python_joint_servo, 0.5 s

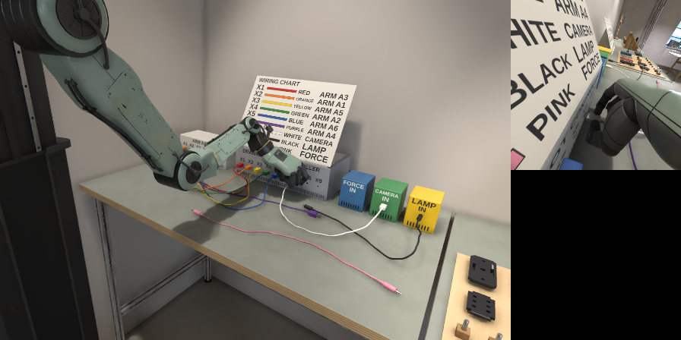R joints -76 32 70 -43 -86 102, 383 623 43, 19 35 -92, 93 -36 6, 3, tips 23 40 129, 26 70 130, 8 54 76, -14 52 67. Torso joints 662. Base. Camera 514 -430 493, -24 90 -36, 96 27 4
arm.servo_j([-1.333, 0.560, 1.224, -0.751, -1.500, 1.776])
arm.gripper.move(0.003)
arm.move_thumb(0.023, 0.040, 0.129)
arm.move_index(0.026, 0.070, 0.130)
arm.move_middle(0.008, 0.054, 0.076)
arm.move_ring(-0.014, 0.052, 0.067)
torso.move(0.662)
base.move(0.000, 0.000, 0.000)

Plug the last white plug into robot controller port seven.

arm.servo_j([-1.334, 0.536, 1.269, -0.748, -1.507, 1.757])
arm.gripper.move(0.000)
arm.move_thumb(0.026, 0.058, 0.121)
arm.move_index(0.028, 0.052, 0.119)
base.move(0.000, 0.000, 0.001)
